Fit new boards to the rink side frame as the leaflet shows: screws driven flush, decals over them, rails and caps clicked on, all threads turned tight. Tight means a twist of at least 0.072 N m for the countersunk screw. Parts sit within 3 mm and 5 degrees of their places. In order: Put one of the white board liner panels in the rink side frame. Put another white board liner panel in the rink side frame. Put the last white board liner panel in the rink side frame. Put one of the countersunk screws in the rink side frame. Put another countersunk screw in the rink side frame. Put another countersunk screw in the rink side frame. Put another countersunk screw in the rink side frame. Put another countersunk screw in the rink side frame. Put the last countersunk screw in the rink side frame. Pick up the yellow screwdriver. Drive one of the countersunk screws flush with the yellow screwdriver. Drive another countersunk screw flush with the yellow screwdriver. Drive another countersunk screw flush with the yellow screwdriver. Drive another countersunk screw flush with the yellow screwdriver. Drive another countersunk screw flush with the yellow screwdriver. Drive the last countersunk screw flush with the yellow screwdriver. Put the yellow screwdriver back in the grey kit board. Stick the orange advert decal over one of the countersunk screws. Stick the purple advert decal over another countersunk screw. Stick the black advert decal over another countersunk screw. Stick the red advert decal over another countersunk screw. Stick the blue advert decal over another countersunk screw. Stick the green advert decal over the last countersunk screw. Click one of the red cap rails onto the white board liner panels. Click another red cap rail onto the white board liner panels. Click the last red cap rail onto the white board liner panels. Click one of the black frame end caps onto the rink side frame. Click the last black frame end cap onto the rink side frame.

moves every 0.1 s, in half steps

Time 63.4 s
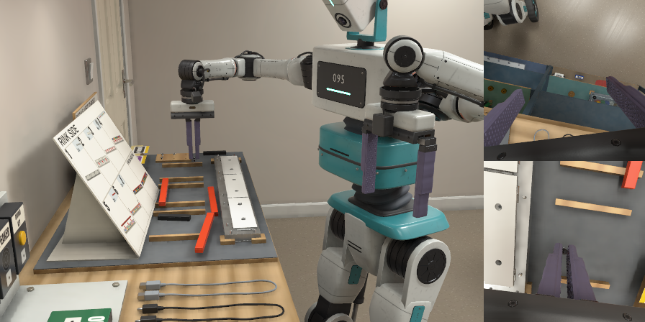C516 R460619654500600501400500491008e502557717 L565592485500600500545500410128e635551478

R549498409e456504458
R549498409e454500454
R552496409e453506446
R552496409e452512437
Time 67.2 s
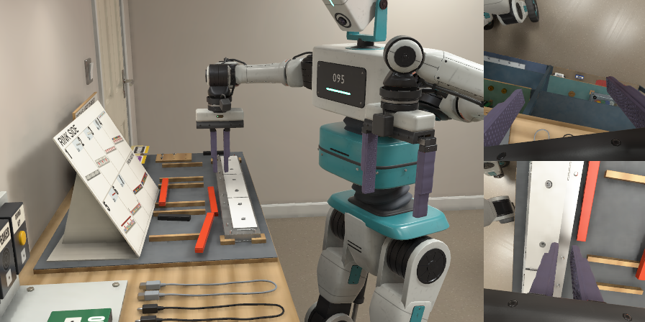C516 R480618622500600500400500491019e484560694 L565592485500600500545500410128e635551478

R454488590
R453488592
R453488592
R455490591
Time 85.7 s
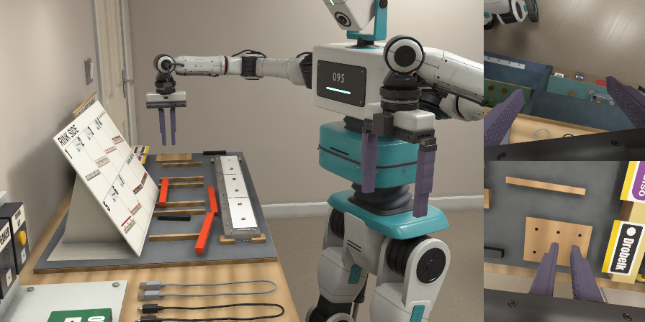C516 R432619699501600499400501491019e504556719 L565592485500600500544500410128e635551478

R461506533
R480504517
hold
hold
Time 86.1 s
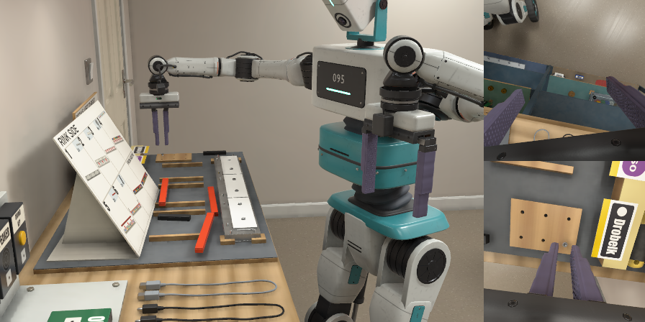C516 R427620704501600500400501491019e501557716 L565592485500600500545500410128e635551478

hold
R497522500
R497544500
R498544499
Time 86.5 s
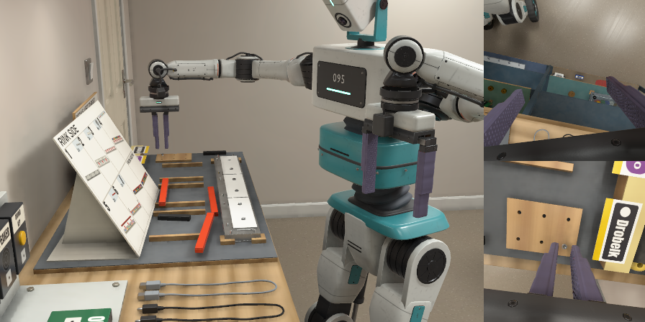C516 R427625704500600500400500491019e501558716 L565592485500600500545500410128e635551478

R500530500499500502500
R500516500
hold
hold
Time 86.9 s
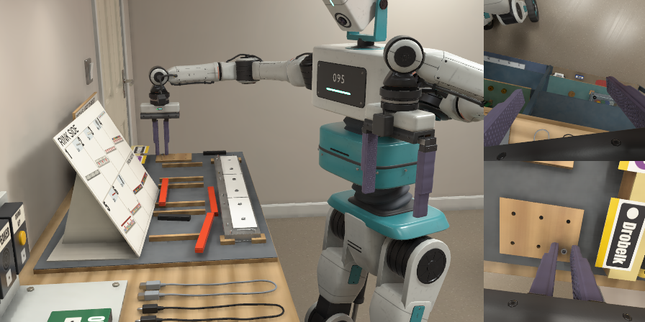C516 R427629704500600500400500491019e501559716 L565592485500600500545500410128e635551478

R500500500500500500495
hold
hold
hold
R500500500500500500495
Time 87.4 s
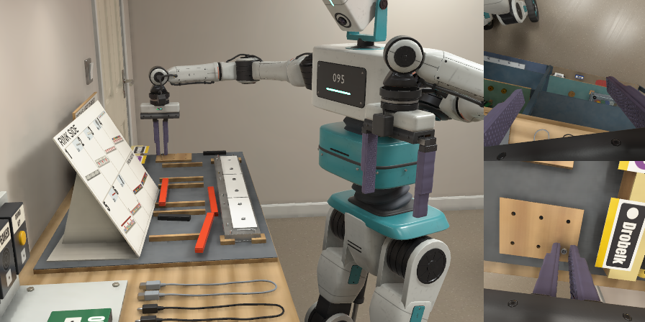C516 R427629704500600500400500491014e501559716 L565592485500600500545500410128e635551478

hold
R500500500500500500497
hold
R500496500
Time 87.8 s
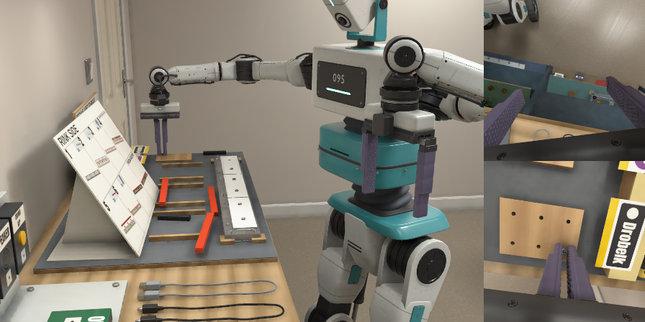C516 R427629704500600500400500491008e501559716 L565592485500600500545500410128e635551478

R500480500
R500462500
R500458500
R500464500
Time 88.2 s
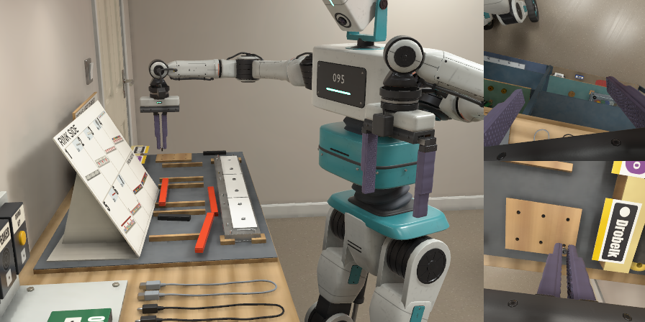C516 R427623704499600499400499491008e501558716 L565592485500600500545500410128e635551478

R500482500
R500494500
hold
hold
R526500484
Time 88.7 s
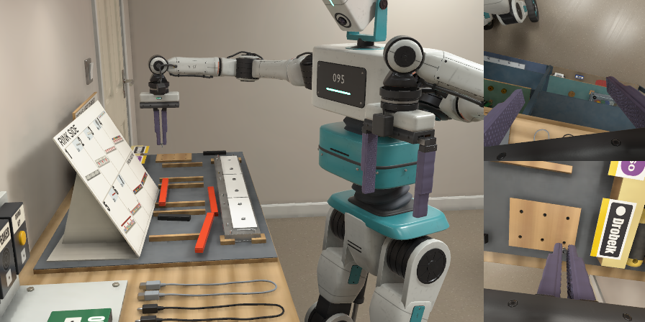C516 R427620704500600500400499491008e501557716 L565592485500600500545500410128e635551478

R556498467
R579496456
R588496451
R592496448
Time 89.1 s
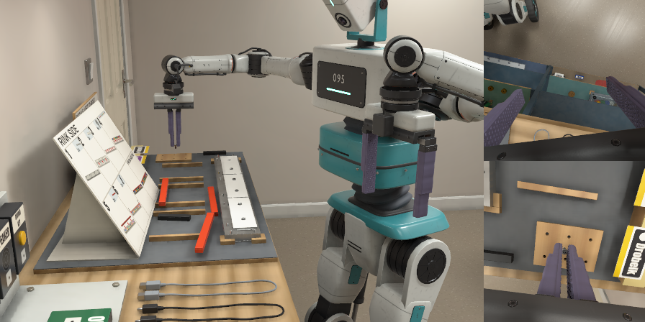C516 R442619696499600500400499491008e512554724 L565592485500600500545500410128e635551478

R595496448500500497500
R596496446
R596496446
R593496447
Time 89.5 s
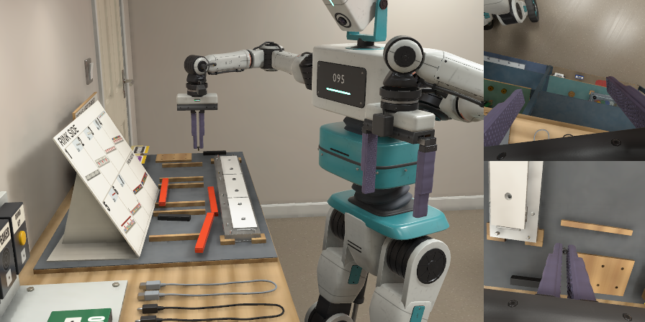C516 R460619686499600501400499491008e523549729 L565592485500600500545500410128e635551478

R593496447
R591498450e529494508
R583502454e522500507
R556516467
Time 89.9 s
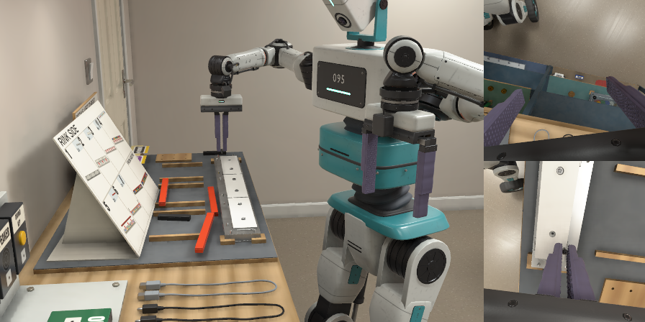C516 R479618675499600501400499491008e530548732 L565592485500600500545500410128e635551478

R530530482
R513524492
hold
hold
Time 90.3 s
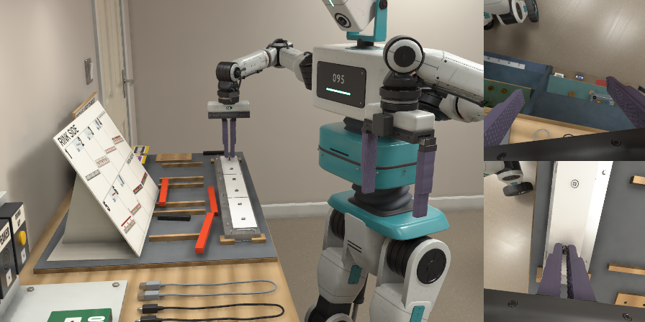C516 R486622671500600500400500491008e530547732 L565592485500600500545500410128e635551478

hold
R497504500
R497510500
R500514500
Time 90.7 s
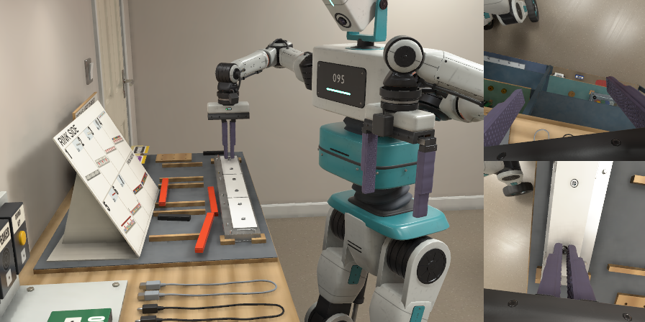C516 R485624672500600500400500491008e530547732 L565592485500600500545500410128e635551478

R500512500
R500508500
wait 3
R500500500500500500508
hold
